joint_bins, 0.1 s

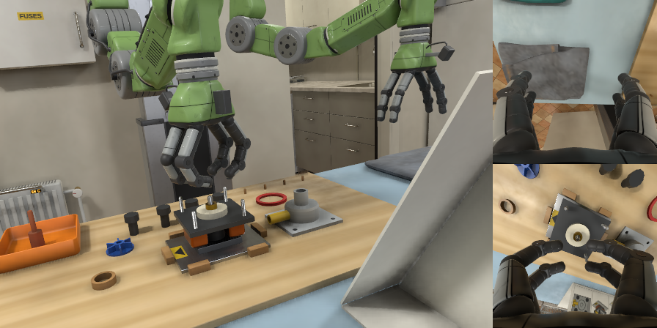R joints -7 24 19 70 121 147 12, 585 -137 122, 0 0 -100, -42 91 0, 30, tips 19 -23 130, 18 23 130, -18 23 130, -18 -23 131. L joints 25 -8 70 50 122 145 -173, 479 387 153, 0 0 -100, 0 -100 0, 126, tips 18 74 147, 18 -74 147, -18 -74 147, -18 74 147. Torso joints 807. Base. Camera 1091 -290 280, -89 38 -25, 41 91 -9

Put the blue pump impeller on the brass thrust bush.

135 119 134 134 122 135 126 63 128 128 128 128 128 128 128 128 128 128 128 128 128 128 128 128 128 128 128 255 128 128 128 128 128 128 128 128 128 128 128 128 128 128 128 128
